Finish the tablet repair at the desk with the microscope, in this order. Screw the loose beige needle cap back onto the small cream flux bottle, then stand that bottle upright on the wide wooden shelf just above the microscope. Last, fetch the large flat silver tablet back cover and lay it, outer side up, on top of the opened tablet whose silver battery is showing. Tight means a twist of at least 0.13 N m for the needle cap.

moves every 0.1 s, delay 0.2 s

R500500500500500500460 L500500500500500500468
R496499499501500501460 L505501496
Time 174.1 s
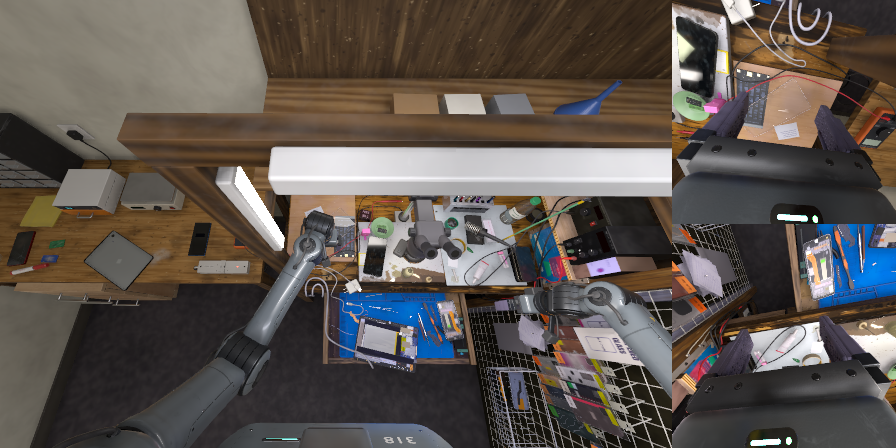C569 R646713262500600500400500500094e640600203 L489713311500600500400500500094e452645229

R489496498502500503460 L513504491
R482494497504501505500 L522506482502504499500
R475492497505501507500 L528505472505509497500
R469491495506501507465 L523503466509516494500
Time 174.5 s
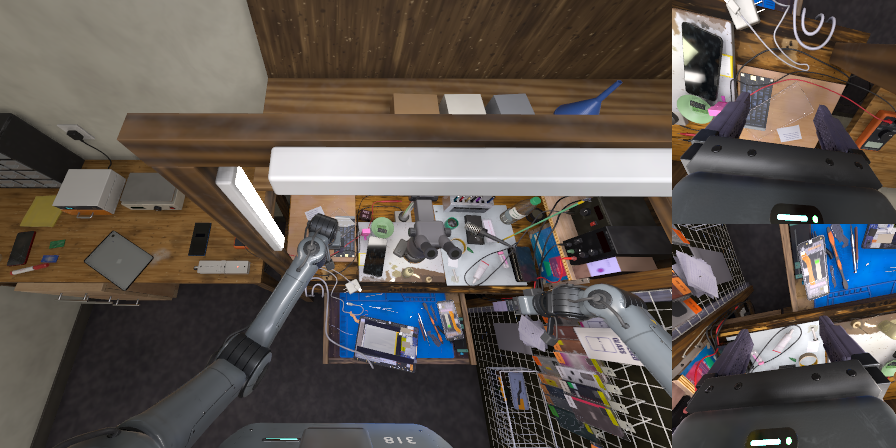C569 R641712262496600503400496500079e641598200 L495715307501600501400500502076e453646227

R466491496507501506500 L512498465514524491500
R465494497508500505500 L504494466517528490500
R466496499509500503500 L499492469517528490500
R467497500508499501500 L497490473518528491500
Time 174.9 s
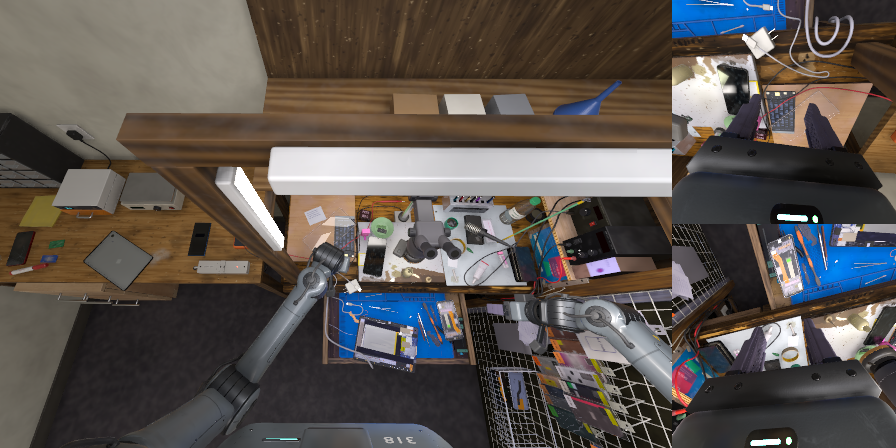C569 R627708260487598514401487500050e642593193 L502714292515597518407508536062e443649207

R467499501508499500500 L497490474520528492500
R466500503508499499500 L497490475522527493500
R466502503507498498500 L498490476523526495500
R467503503507498497500 L499491479524525496500
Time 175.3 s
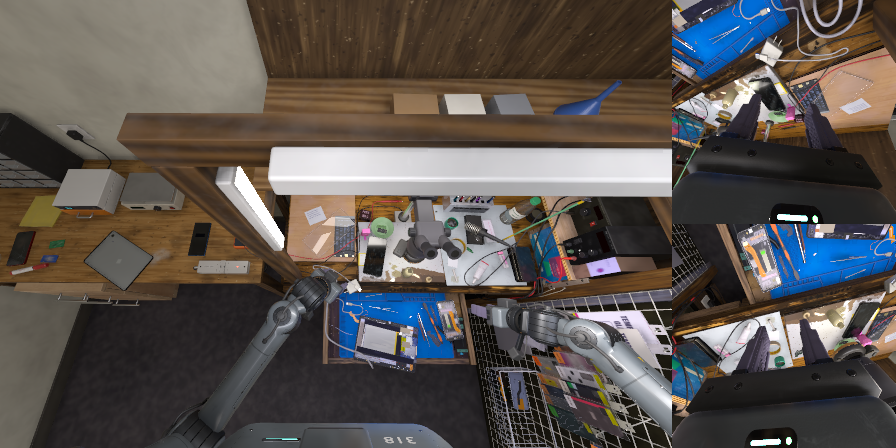C569 R612707260486596525401487497044e639595185 L501710280537586535431501573062e427647189

R468503504507498496500 L499491481525523497500
R468503504506497496500 L498492482526522499500
R468503505506497495500 L499492485528520501500
R468504506505496495500 L500492488529518503500
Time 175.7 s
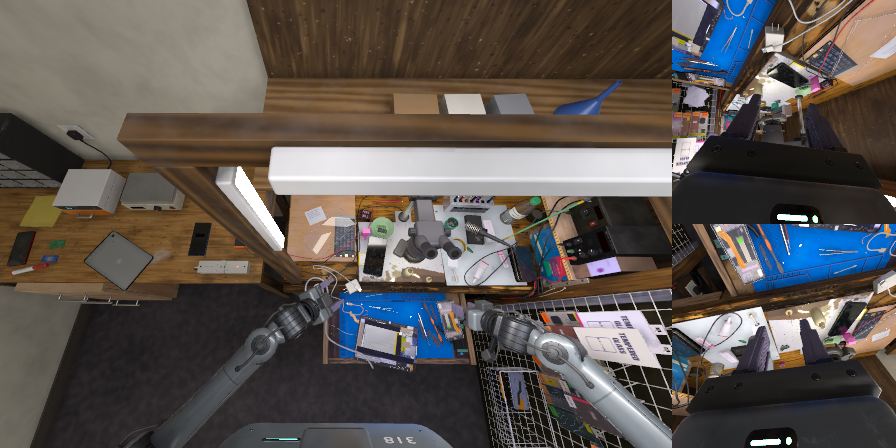C569 R597709261491593534401493492044e634602180 L500706271555569547461471587062e408640185

R468505505504496495500 L500494490530517505500
R468505507504496494500 L500495494531515507500
R468505506504496494500 L499496496531513510500
R469505506503495494500 L500498498530512512500
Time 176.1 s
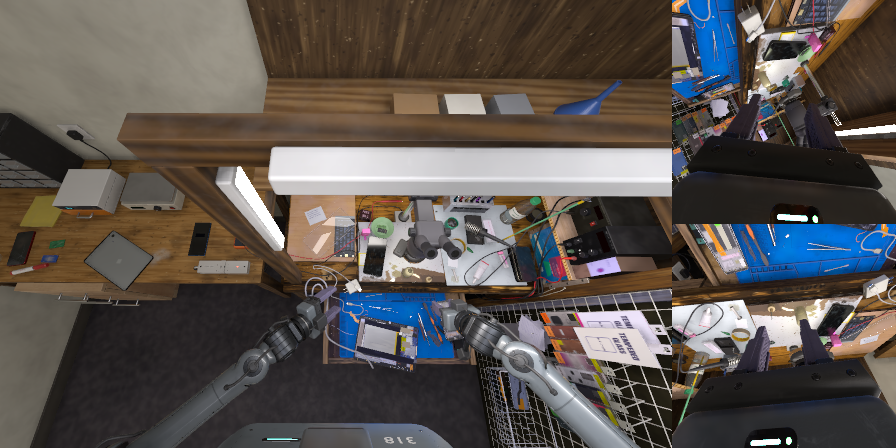C569 R583711264496592540401502486044e626613177 L500703266565549559487431571062e401637183

R469505507502494494500 L500500501530510513500
R469506509501494494500 L500501505530508515500
R469506508500494494500 L501502507529506518500
R469505509499493494500e484521518 L501504509528505520500
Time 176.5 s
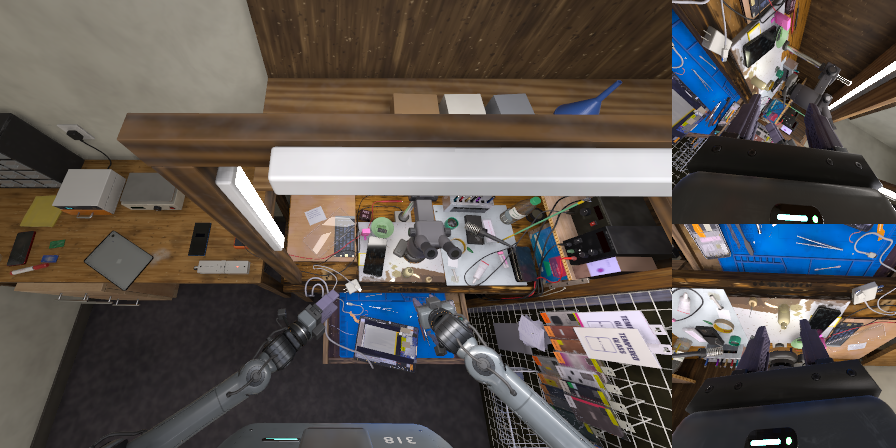C569 R569713267501590543403511478044e618623179 L500702266566533567514407533062e401637185

R469505510498493495500 L501506510526505521500
R470505511496492495500 L501508512525504523500
R468505510495491495500 L500509514524503525500
R470504511493490496500 L500510515523503526500
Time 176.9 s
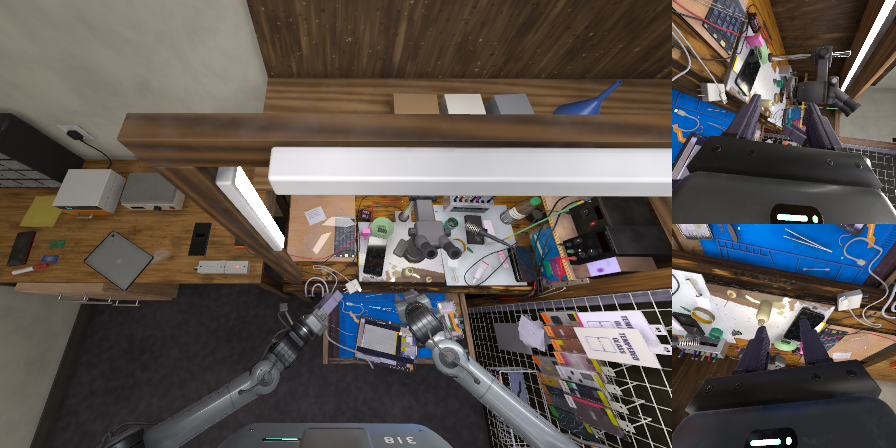C569 R555716271504592540408518467044e610633187 L500705271562525574546411492062e405640189

R470504512491489497500 L500512516522503527500
R470503514489489498500 L500514516520503527500
R471502514486488498500 L500515517519503528500
R472501513484487499500 L499515517517504528500
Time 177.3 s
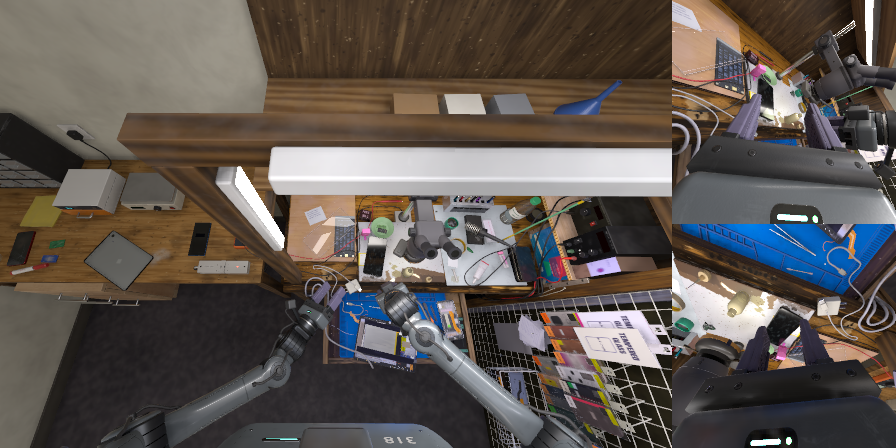C569 R541718277503596528415518450044e597641195 L500710278556524580575445464062e411644196

R476500512484488500500 L500514516515503527500
R480499510486490501500 L499512513513502523500
R486499507489492501500 L501510510510502518500
R492500504493495500500 L500507506506502511500
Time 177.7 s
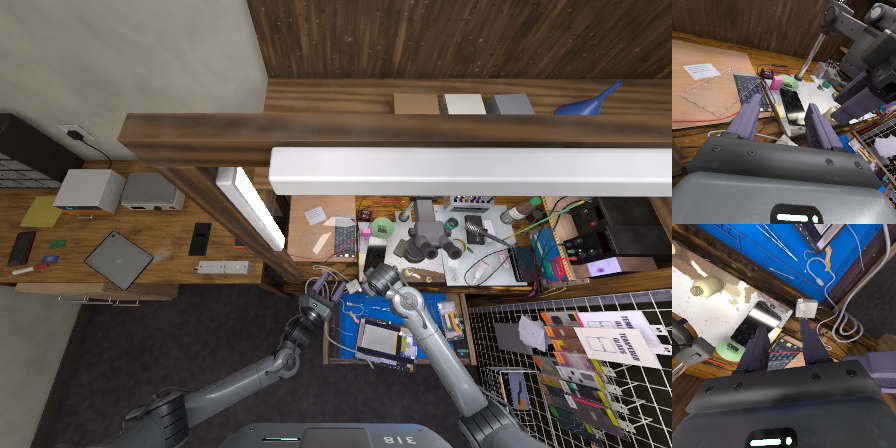C569 R530718282500600506427504432044e572649200 L500716285550525583587488452062e417646202

R497500502
R500500500500500500500 L500500499500500501500
L500500499
hold
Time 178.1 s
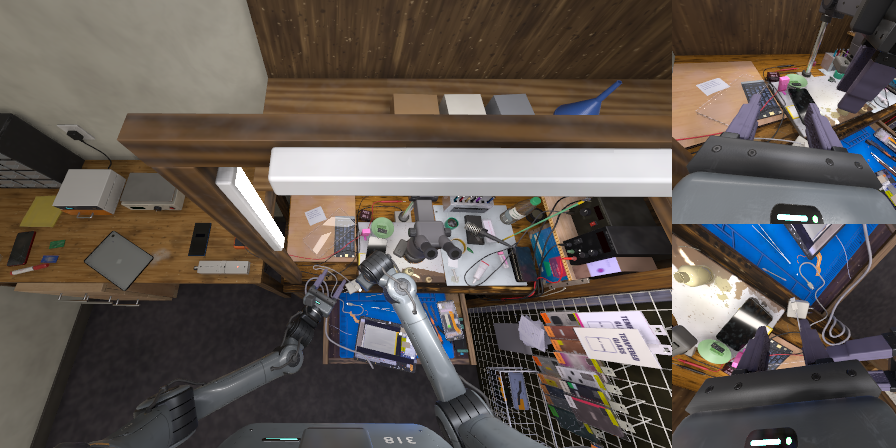C569 R528717283500600500430500429044e566649203 L500718287548526584587500450062e418647204

R500502500 L500502501
R500508500e499508500 L500508500e501508498
R500516500e499517500 L500516500e500517498
R500522500e500521500 L500523499e501522499
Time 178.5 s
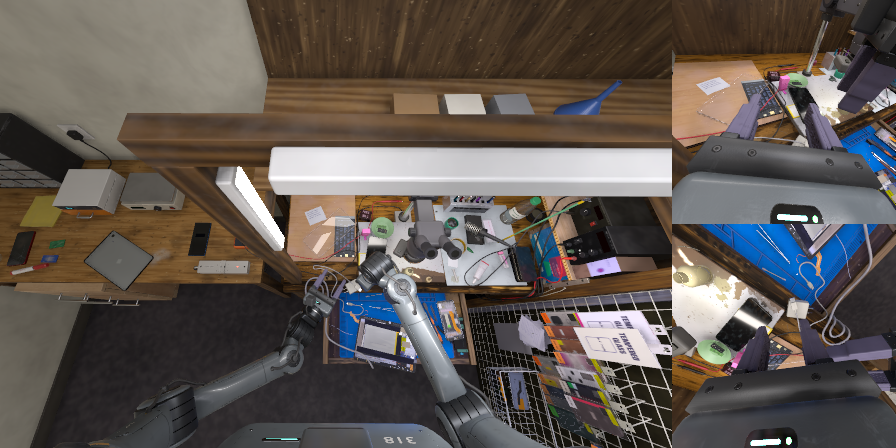C569 R528718283500600500430500429044e566649203 L500718287548526584587500450062e419647204

R500525500e501521501 L500525500e503522500
R501524500e501521501 L500523500e502521500
R500521500e500520500 L500521500e501520500
R500520500e500520500 L500520500e501520500
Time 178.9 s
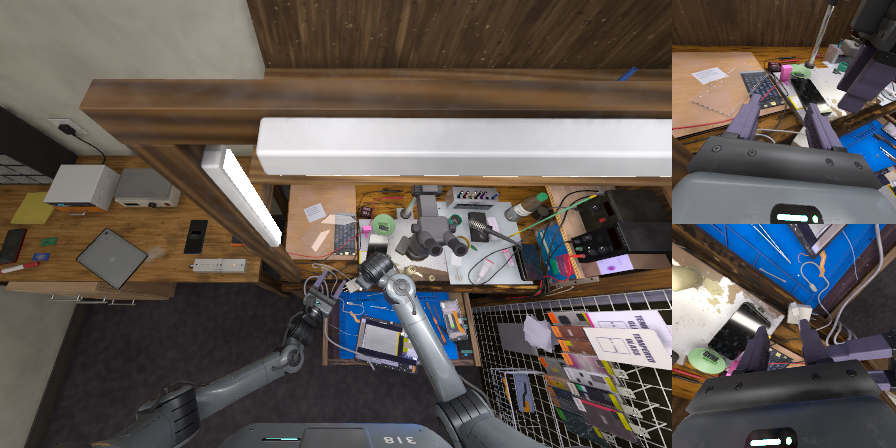C569 R528719283500600500430500429044e566649203 L500719287548526584587500450062e420647204

R500519500e500520500 L500519500e499520500
R500519500e499520500 L500519500e499520500
R500517500e499520499 L500517500e498519500
R500512500e498519498 L500512500e495517499
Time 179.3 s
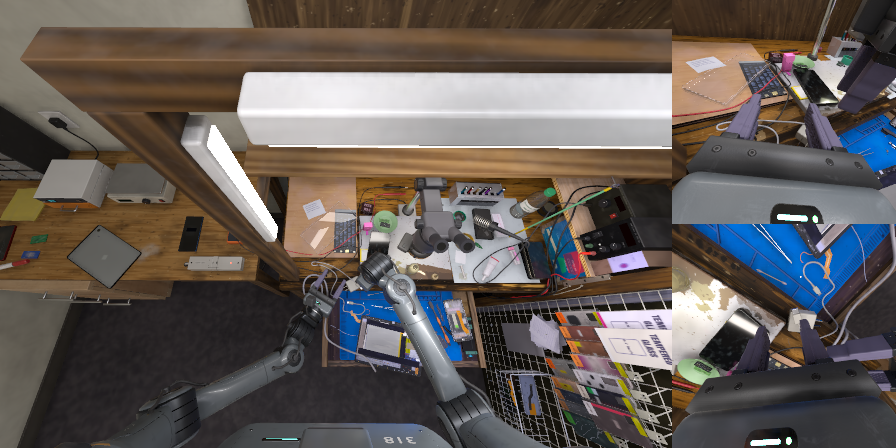C569 R528719283500600500430500429044e566649203 L500719287548526584587500450062e420647204

R500505500 Le496509499
hold
hold
hold
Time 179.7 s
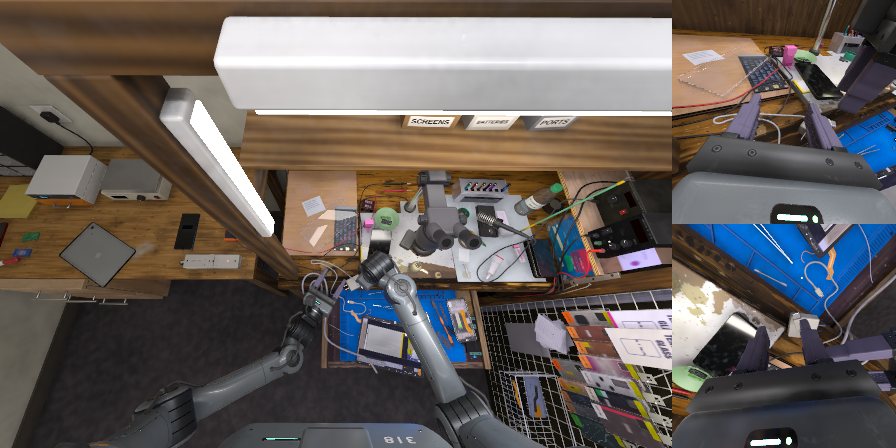C569 R528717283500600500430500429044e566649203 L500717287548526584587500450062e418647204

hold
B499499500
B492494500
B481485500
B471475500
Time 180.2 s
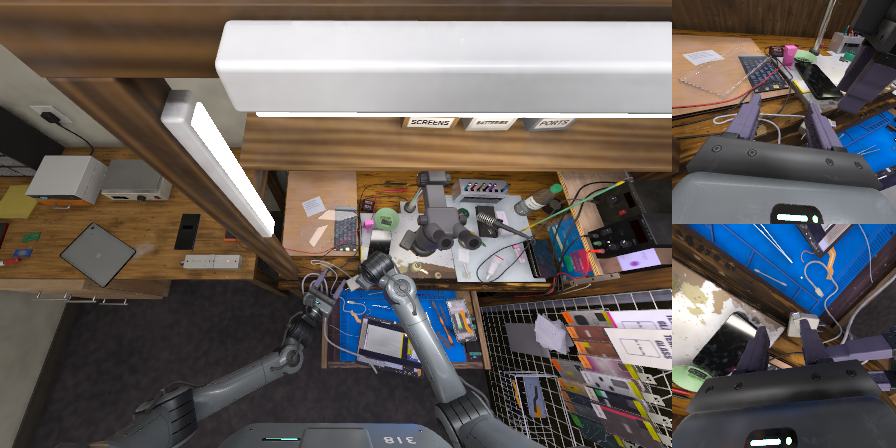C569 R528717283500600500430500429044e567649202 L500718287548526584587500450062e419647203

B463468500
B459465500
B460467500
B466472500
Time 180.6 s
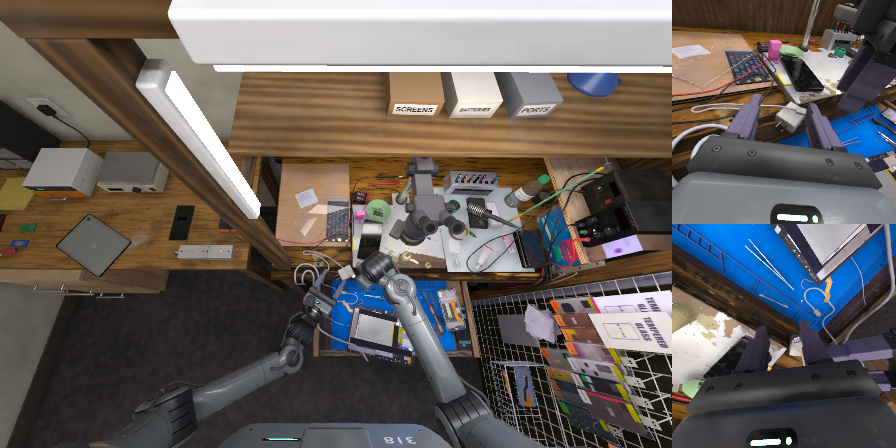C569 R528717283500600500430500429044e568649200 L500718287548526584587500450062e420647201

B475479500
B486489500
B496494500
B501488500
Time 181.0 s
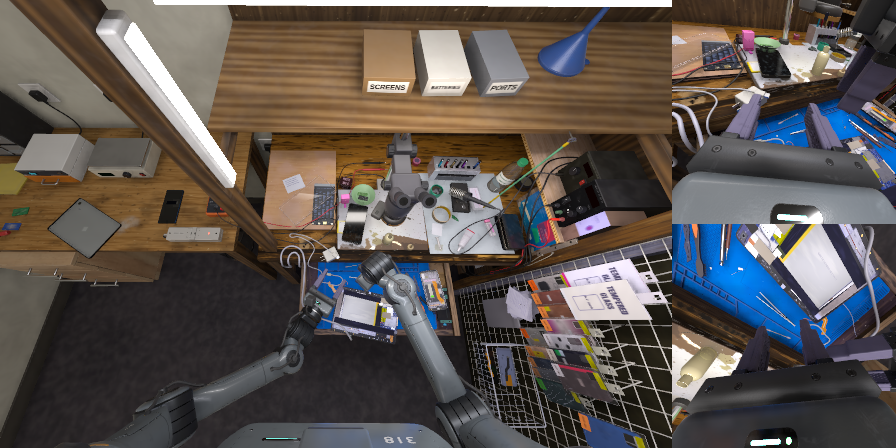C569 R528718282500600500430500429044e566649202 L500718286548526584587500450062e419647203

B502475500
B501461500
B501450500
B501443500
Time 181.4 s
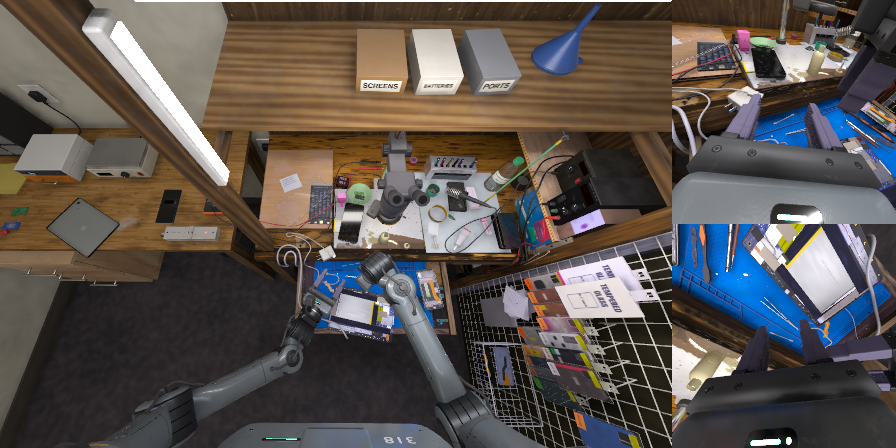C569 R527718283500600500430500429044e569649203 L499718287548526584587500450062e421647204

B501440500
B500441500
B500445500
B501452500
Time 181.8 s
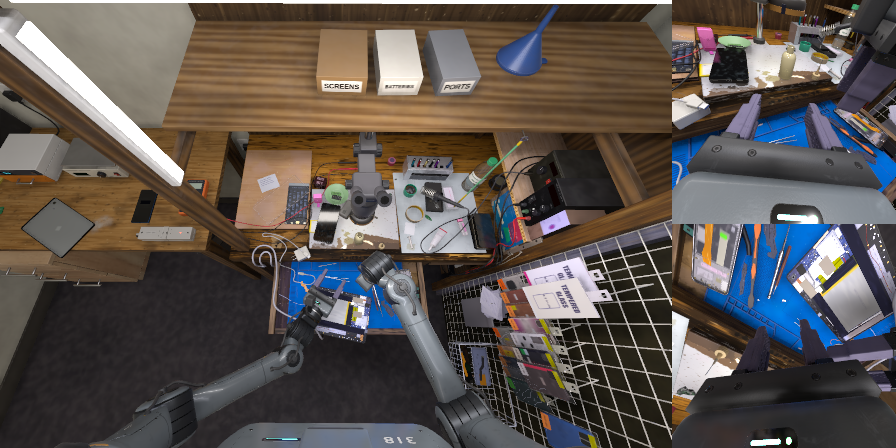C569 R528717283500600500430500429044e569649203 L500718287548526584587500450062e422647204

B501461500
B500473500
B500487500
hold
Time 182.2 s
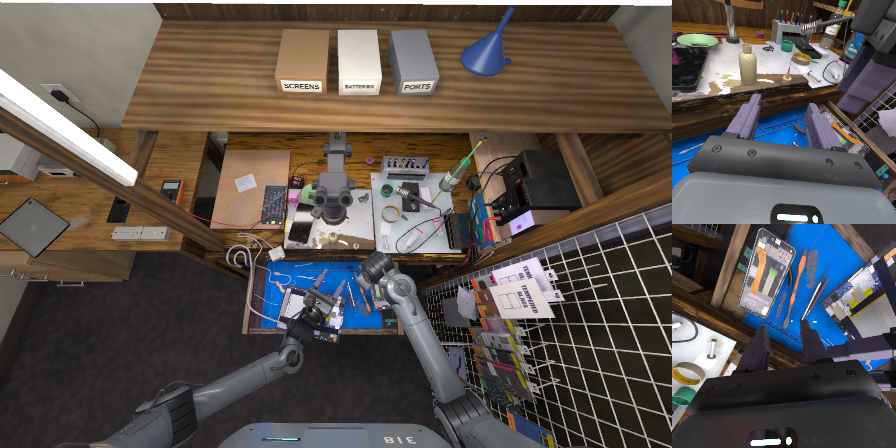C569 R528717283500600500430500429044e567649203 L500718287548526584587500450062e419647203

hold
hold
hold
hold
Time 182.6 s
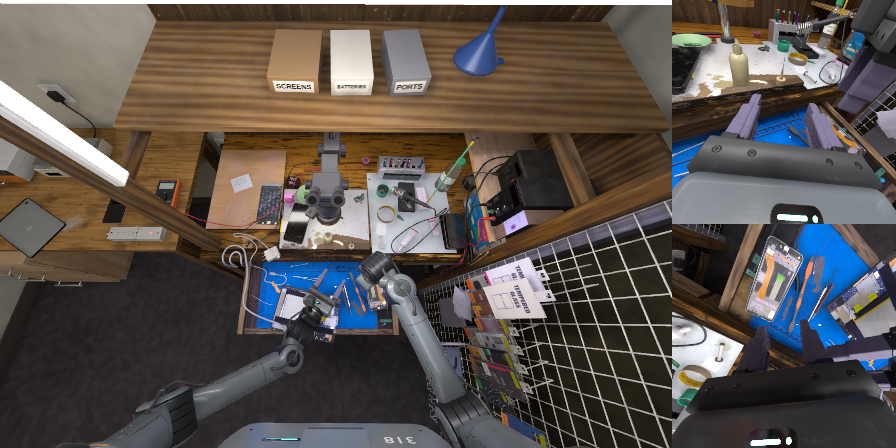C569 R528717283500600500430500429044e566649203 L500718287548526584587500450062e418647204

hold
R499500501 L499500501
R499501507 L496501507
R497502516 L491502516500500501500
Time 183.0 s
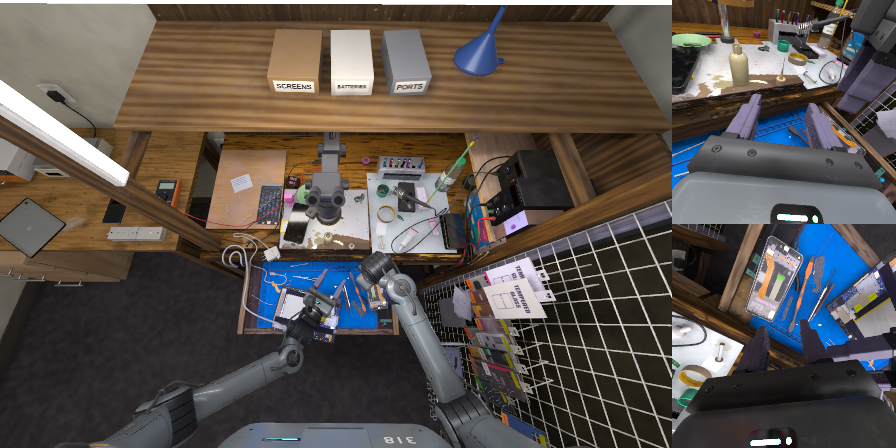C569 R528718283500600500430500429044e566649203 L500718287548526584587500450062e418647204

R495503526 L485502526
R493504533 L481503533
R493505535 L480503535
R494504533 L481503533
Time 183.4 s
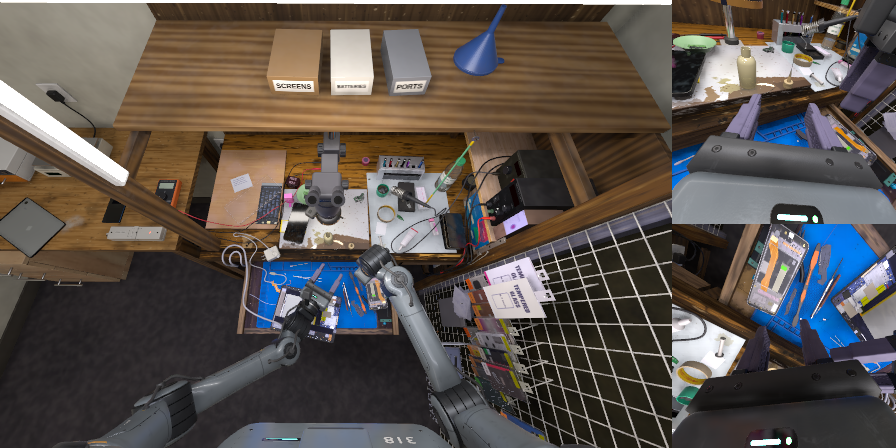C569 R526719291500600500429500429044e563649213 L495719295548526584587501450062e417646209

R495503526 L484503527
R496503519 L488502520
R497502514 L492502513500500499500
R498501510 L494501510
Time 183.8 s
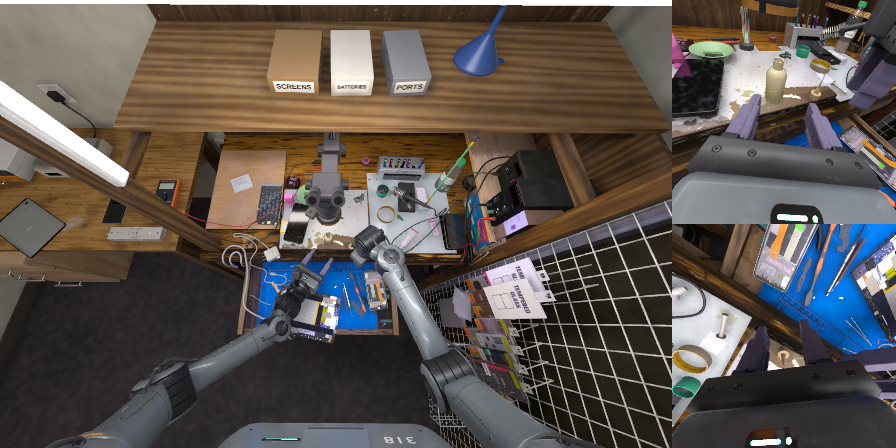C569 R524721304500600500430500429044e559647225 L487720308548526584587501450062e416645216

R500501505 L497501505
L499500501
hold
hold
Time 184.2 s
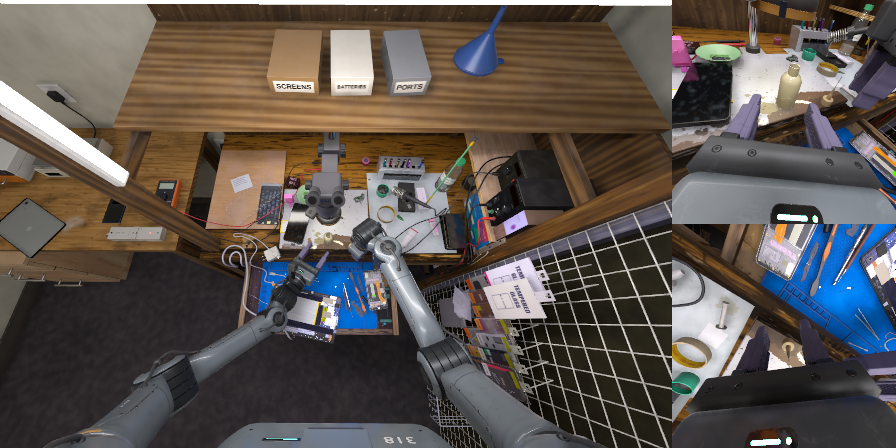C569 R523721308500600500430500429044e558646228 L485720312548525584587500450062e416645218

R496501505 L504501506
R491504510 L509503512
R487505516 L514504519500499500500
R485506517 L515505521
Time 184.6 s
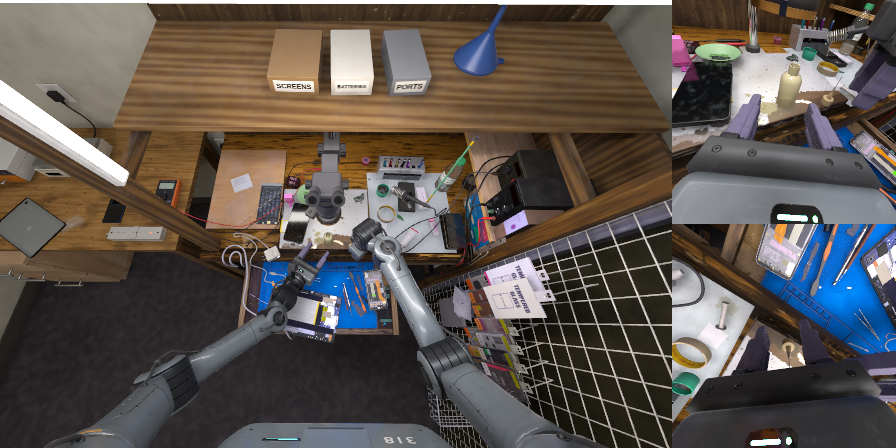C569 R522722309500600500430500429044e557645231 L486721313548526584587500450062e419645220

R487509513 L515504519
R491512509 L512504516
R495511504 L509503512499500500500
R498509502 L506502509
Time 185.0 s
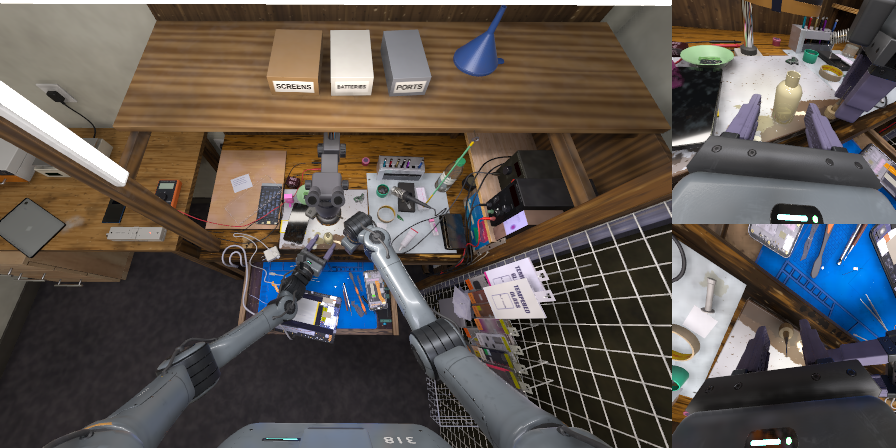C569 R516726316500600500429500429044e553642240 L492723322548525584587500451062e429646226

R499508500 L504502506
R500505500 L504502504
R501503499
R500501500
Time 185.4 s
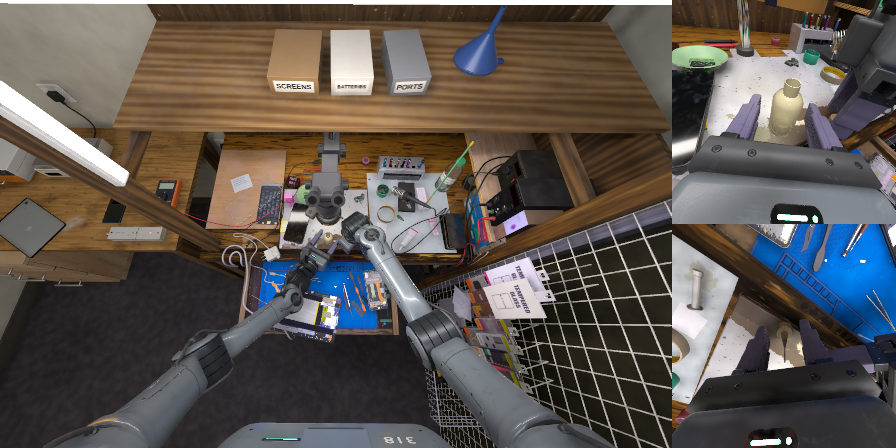C569 R515730316500600500430500429044e552641242 L495724326548526584587500451062e433646229

hold
L500500500
R500500500500500500460 L500500500500500500460
R500500500500500500460 L500500500500500500460
R500500500500500500460 L500500500500500500460
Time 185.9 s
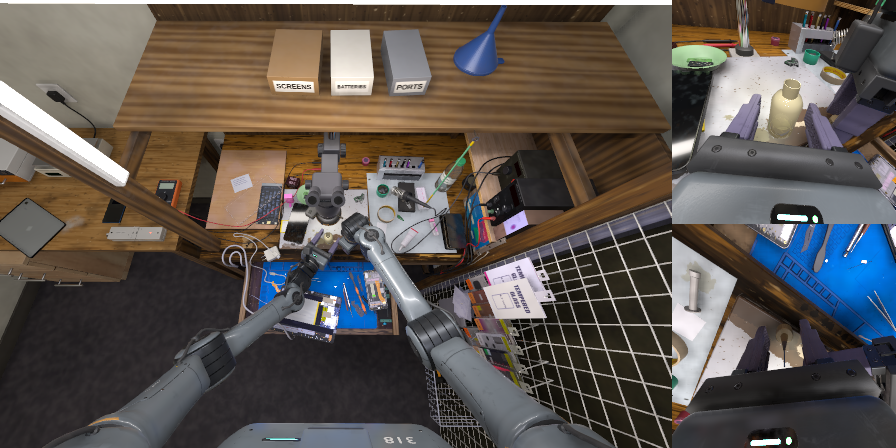C569 R515730316500600500430500429044e552641242 L495724326548526584587500451062e433646229

hold
R500500500500500500467 L500500500500500500460
L500500500500500500465
hold
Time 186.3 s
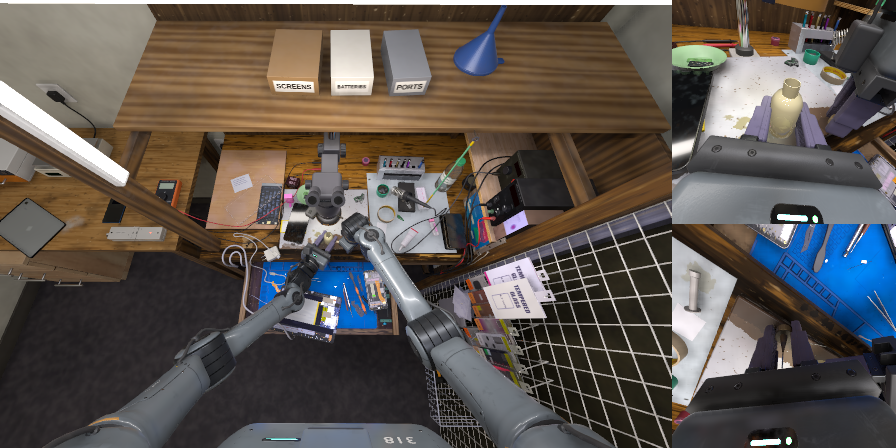C569 R515730316500600500430500429022e552641242 L495724326548526584587500451035e433646229

hold
hold
hold
hold
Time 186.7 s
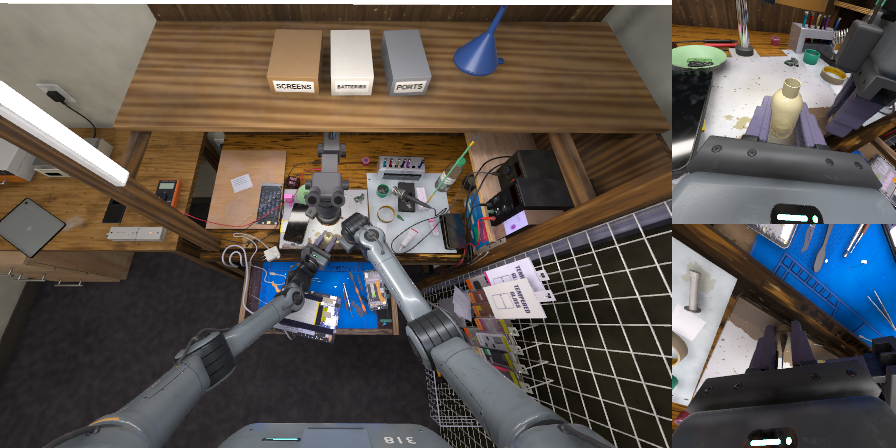C569 R515730316500600500430500429022e552641242 L495724326548526584587500451034e433646229

R504492495500496500500 L497493494
R509483489500491500500 L497486487
R514476480499483500500 L506488477
R519471475499473500500 L520492471
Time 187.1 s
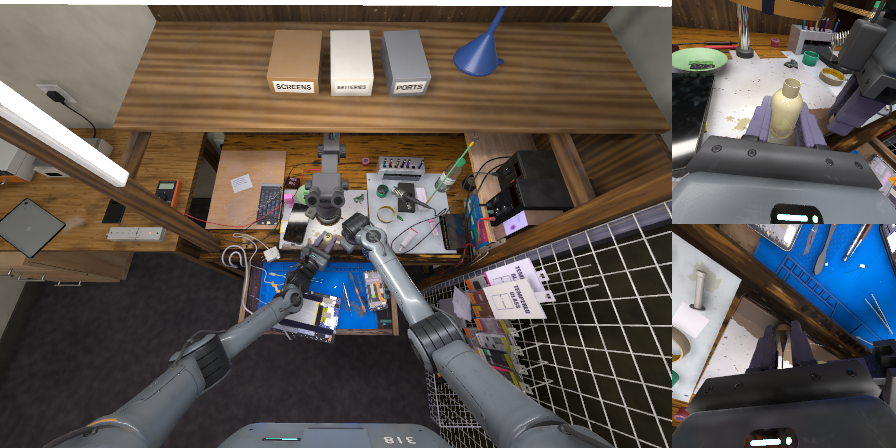C569 R517726314500600500434500425022e555643237 L494721323548526584587500451034e427646226

R524471471500463500500 L529496468
R524475469500455500500 L532498469
R520479471499452500500 L532500470
R515482474499452499500 L532500471
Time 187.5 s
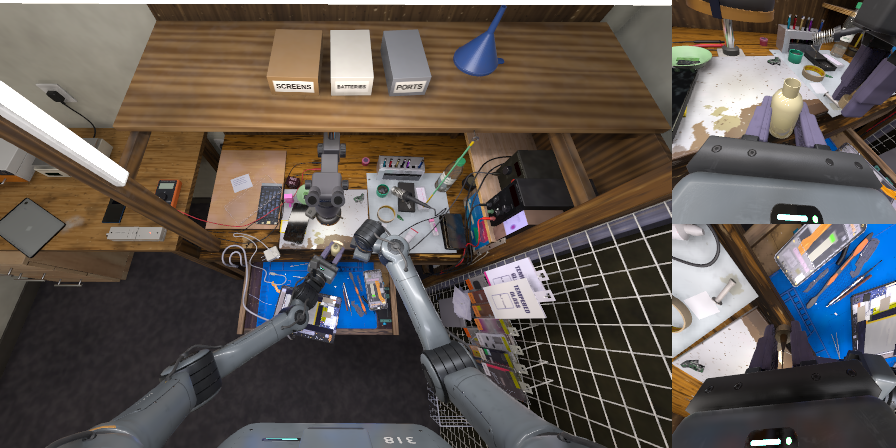C569 R526714302500600501482501402022e561648223 L506718310548526584587500451034e429648219

R511485477500451499500 L531501471
R507489478499451500500 L530503470
R503493481499451500500e482500486 L527505474
R499496484500452499500e491500485 L522506480
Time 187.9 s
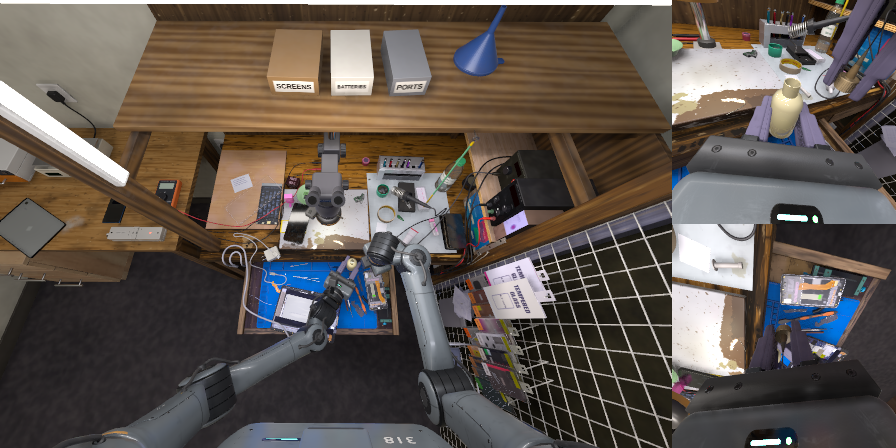C569 R531707292500600500554501416022e555649214 L520719297548526584587500451034e438649213

R495499488500454499500e497500489 L517506484
R492502490499457500500e501500494 L513506488
R491503494500465500500e503500497 L508504493
R493503496500474500500e505501498 L506503495
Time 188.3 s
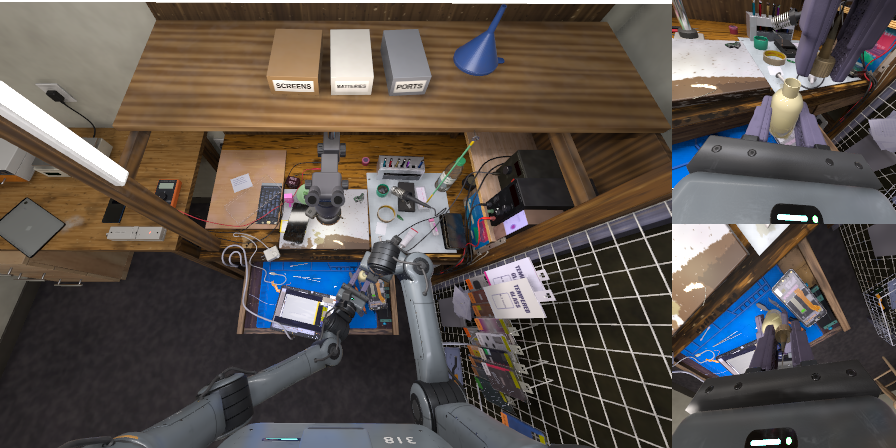C569 R530706286500600500596500471022e553649209 L528722289548526584587500451034e447649209

R495503497500482501500
R496502498500487501500
R498501499500493500500
R499500500 L500500500
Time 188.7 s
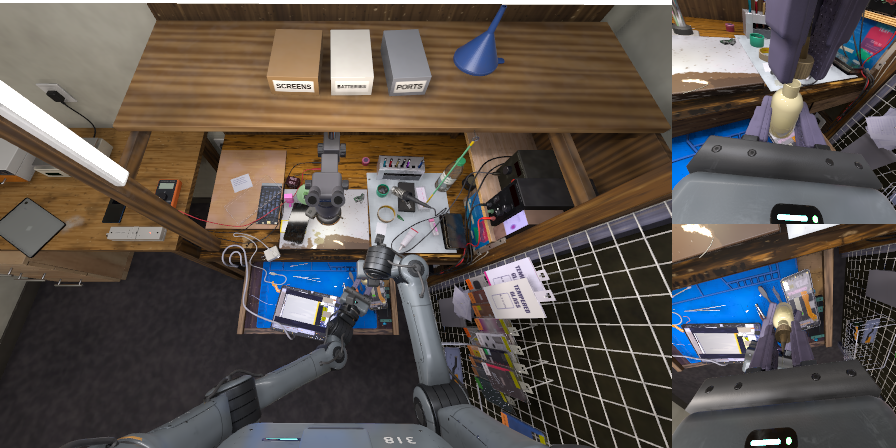C569 R527707284500600500600500502022e555649209 L529723288548526584587500451034e449649209

hold
R500500500500500500500
hold
R500502501
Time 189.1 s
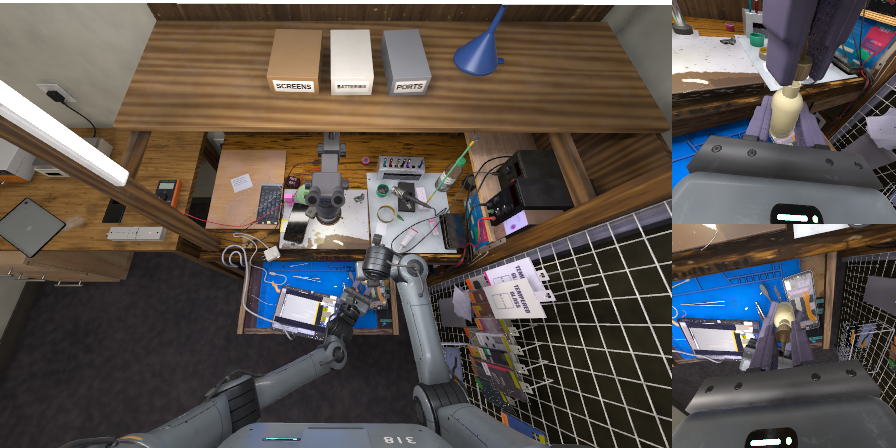C569 R527707284500600500600500504022e555649209 L529723288548526584587500451034e449649209

R501503501
R501504500
R500505500
R500506500
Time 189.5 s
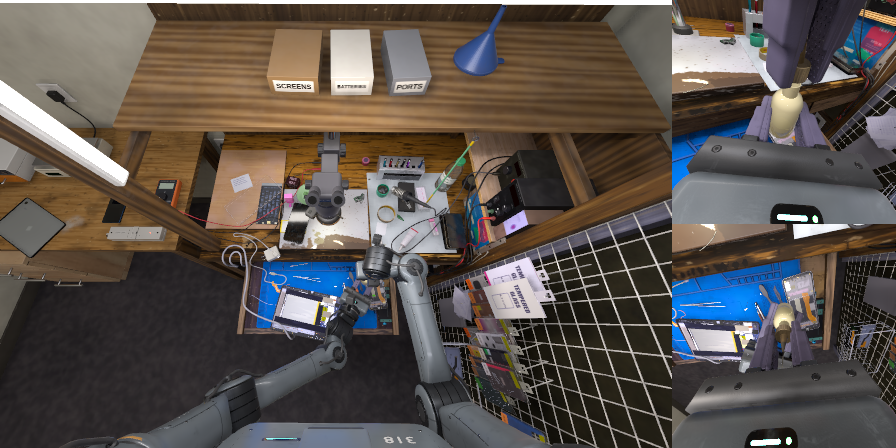C569 R527709284500600500600500504022e556649210 L529723288548526584587500451034e449649209

R501506501
R500505500
R500505500
hold
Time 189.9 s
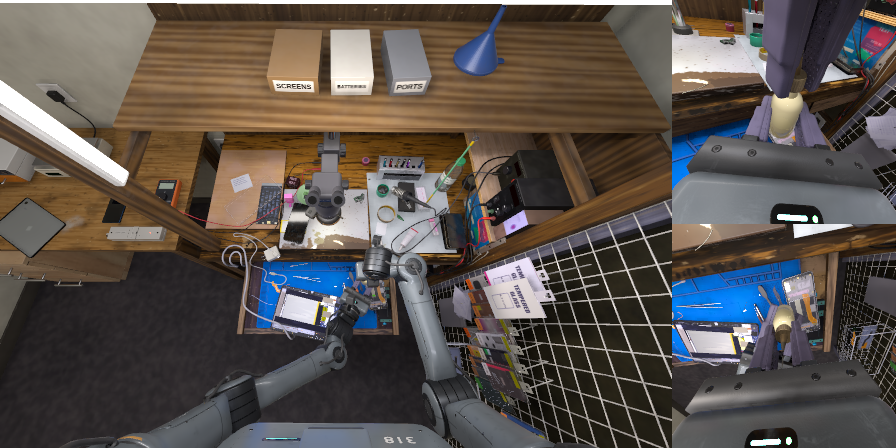C569 R527711284500600500600500504022e560649211 L529723288548526584587500451034e449649209

hold
hold
R500501500500515499500
R500501500500532499500
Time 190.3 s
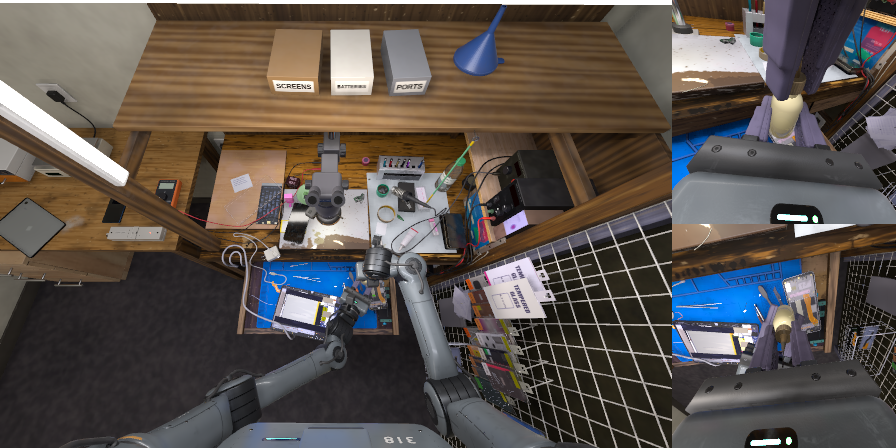C569 R527712284499600500600501504022e561649211 L529723288548526584587499451034e449649209

R500502499500544500500
R500502499500551500500
R500502500500554500500
R500501500500555500500
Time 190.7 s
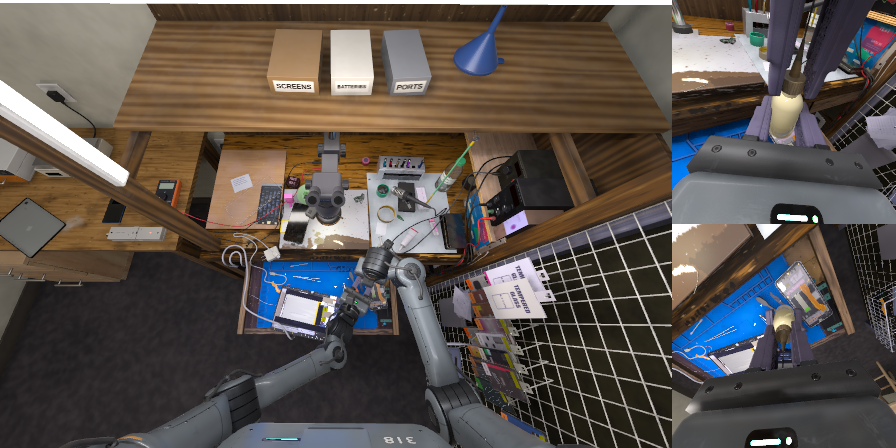C569 R527712284500600500583500445022e561649207 L529723288548526584587500451034e449649209

R500502500500555500500
R500502500500555500500
R500502500500555500500
R500502500500555500500
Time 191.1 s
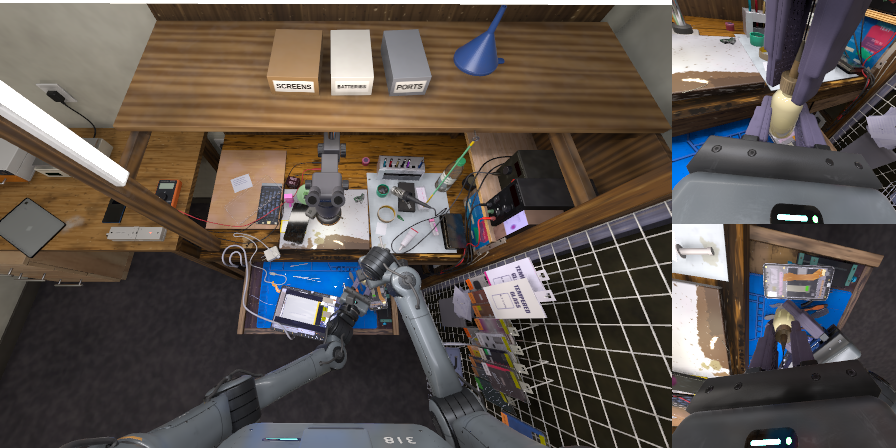C569 R527712284500600500515500401022e563649204 L529723288548526584587500451034e449649209

R500502500501555501500
R500502500501555501500
R500502499500555500500
R500502500500555500500
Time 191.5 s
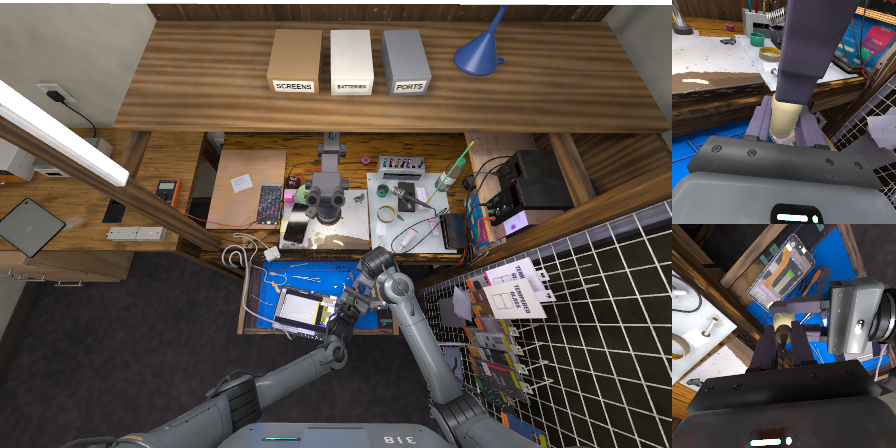C569 R527712285500600500437500423022e564649202 L529723288548526584587500451034e449649209

R500502500501555501500
R500502500501556500500
R499502499500555500500
R499502500500555500500
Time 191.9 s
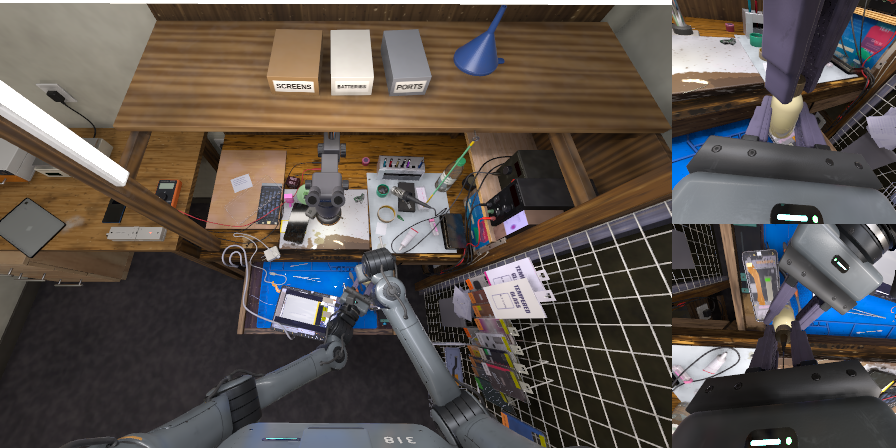C569 R527712284500600500400500496022e564649203 L529723288548526584587500451034e449649209

R499502500501555500500
R500502500501555500500
R500502500501555501500
R499502500501555501500
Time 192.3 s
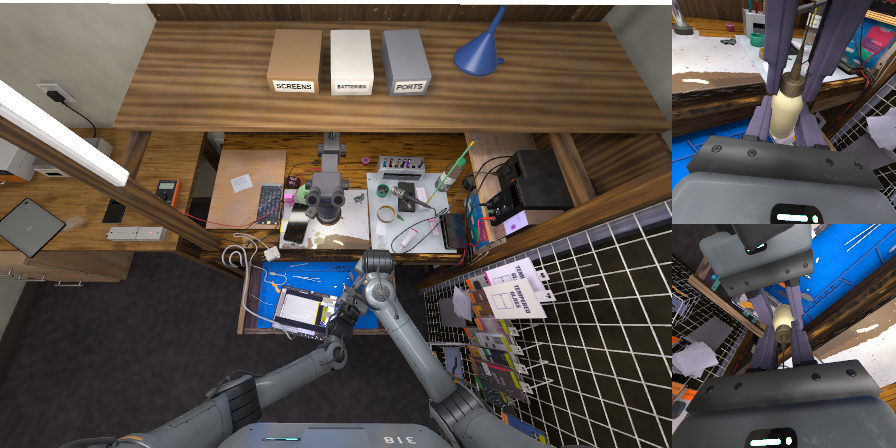C569 R527712284500600500430501571022e563649206 L529723288548526584587500451034e450649209

R499502500500555500500
R499502500500555500500
R499502500501555500500
R499502500501555500500e489499502
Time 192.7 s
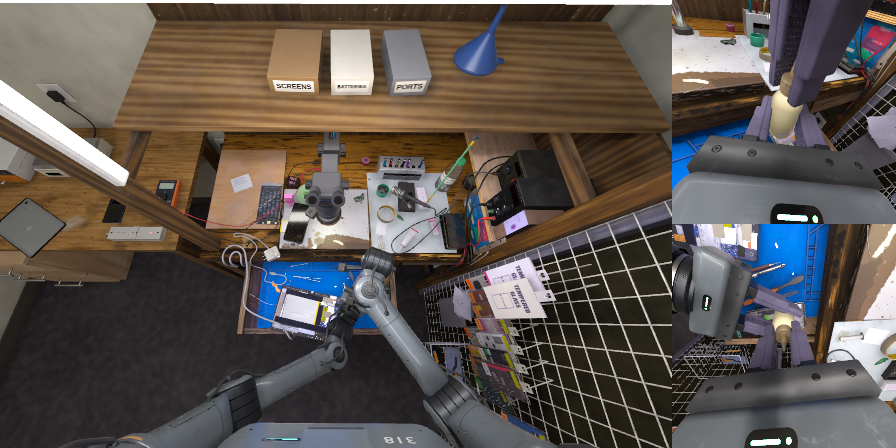C569 R527712285500600499506501600022e560649210 L529723288547526584587500451034e450649209

R500502500501555500500e494500498
R500502500501555500500e495500497
R499502500501552500500e495500496
R499502500501548500500e495499497
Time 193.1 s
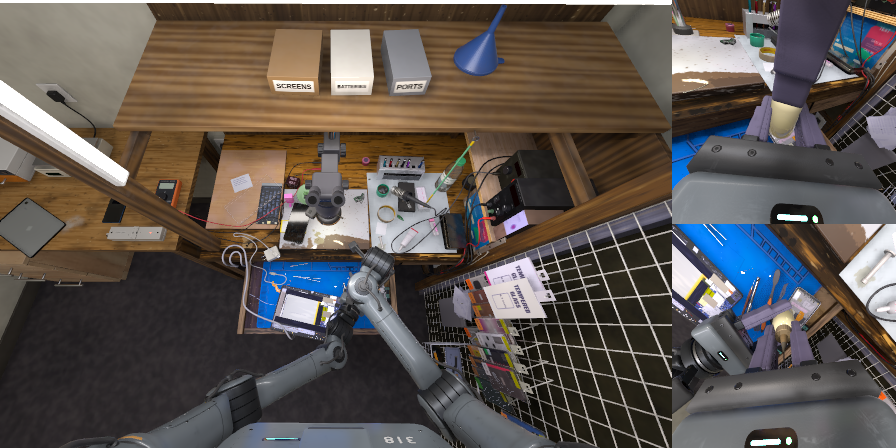C569 R528713284500600499578500562022e558649211 L529723288548526584587500451034e450649209

R500502500501542500500e494499497
R500502500501535500500e494499498
R499502500500527500500
R499502500500521500500e495499500
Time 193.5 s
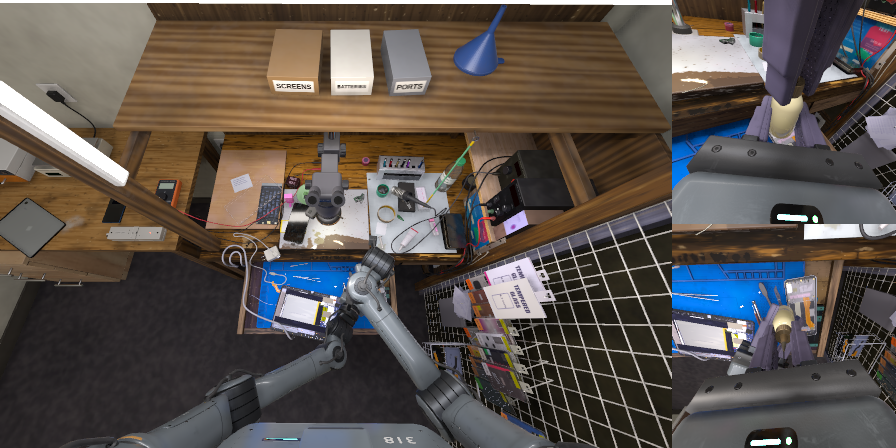C569 R527713284500600500600500504022e557649211 L530723288548526584587500450034e449649209

R499501500500513500500
hold
hold
hold
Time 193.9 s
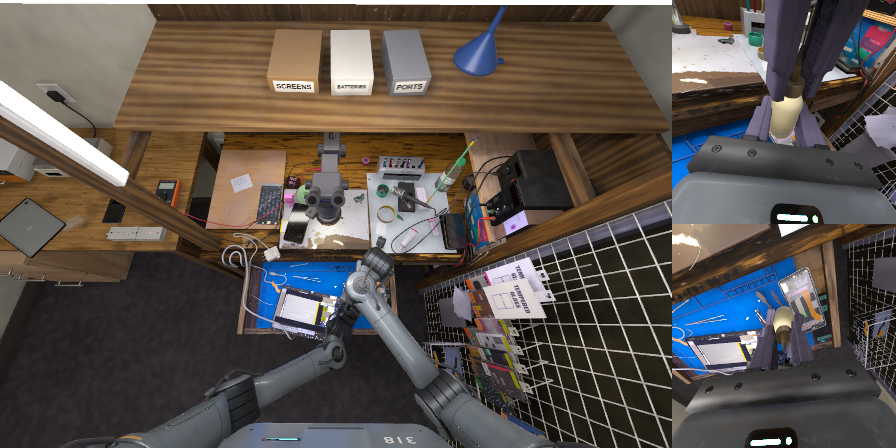C569 R527713285500600500599500486022e557649212 L529723288549526583586500450034e449649209

hold
hold
R500502499500503501500
R499502499500509501500
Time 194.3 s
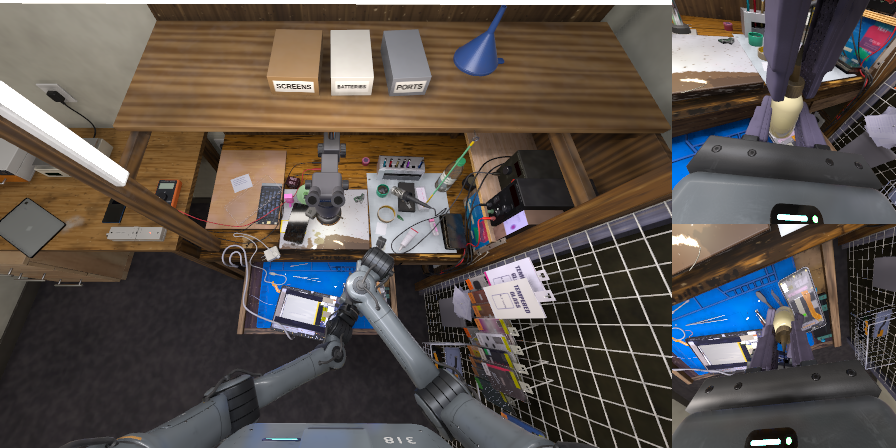C569 R527713285500600500599500486022e557649212 L529723288549526583586500450034e449649209

R499502499500515500500
R499502499500517500500e497500500
R499501499500516500500
R499502498499510501500
